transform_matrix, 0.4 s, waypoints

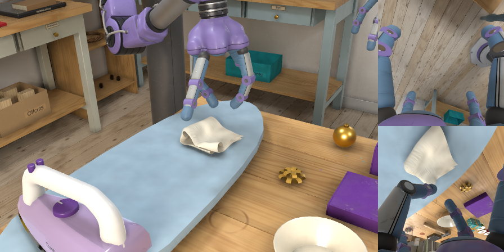R 664 -337 165, 19 -3 -98, 94 30 17, 31, tips 0 -25 179, 145 0 159, 0 25 178, -146 0 157. L 736 258 194, 0 0 -100, 0 -100 0, 195, tips 0 110 179, 110 0 179, 0 -110 179, -110 0 179. Camera 1244 -911 551, -68 55 -48, 65 76 -4
right matrix: -0.291 0.937 0.192 0.664 0.953 0.302 -0.029 -0.337 -0.085 0.175 -0.981 0.165; gripper: 0.031; thumb: 0.000 -0.025 0.179; index: 0.145 0.000 0.159; middle: 0.000 0.025 0.178; ring: -0.146 0.000 0.157
left matrix: 1.000 0.000 0.000 0.736 0.000 -1.000 0.000 0.258 0.000 0.000 -1.000 0.194; gripper: 0.195; thumb: 0.000 0.110 0.179; index: 0.110 0.000 0.179; middle: 0.000 -0.110 0.179; ring: -0.110 0.000 0.179

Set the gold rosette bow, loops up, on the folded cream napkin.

right matrix: -0.290 0.938 0.192 0.664 0.953 0.301 -0.029 -0.337 -0.085 0.175 -0.981 0.165; gripper: 0.108; thumb: 0.000 -0.075 0.187; index: 0.124 0.000 0.173; middle: 0.000 0.081 0.187; ring: -0.123 0.000 0.174
left matrix: 1.000 0.001 0.001 0.736 0.001 -1.000 0.001 0.258 0.001 -0.001 -1.000 0.194
